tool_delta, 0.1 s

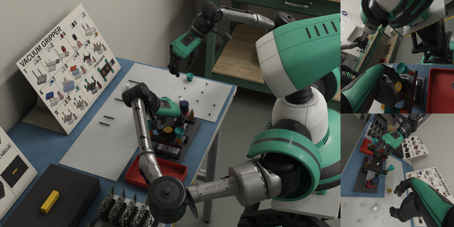R 46 996 1350, -10 99 14, -78 1 -63, 37, tips 15 21 124, 23 73 125, 7 73 126, -10 40 66, -21 39 59. L -3 1060 1119, -6 98 17, -91 1 -42, 27, tips 14 -27 124, 24 -68 125, 6 -70 125, -10 -40 63, -21 -39 57. Base. Camera 1169, 0 66 75, 100 0 0

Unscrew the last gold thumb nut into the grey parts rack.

R500500500500500500501t500500500i500500500m500500500r500500500l500500500 L500499500502501510493t501497501i500505500m500504500r499500503l500500503 B500500500
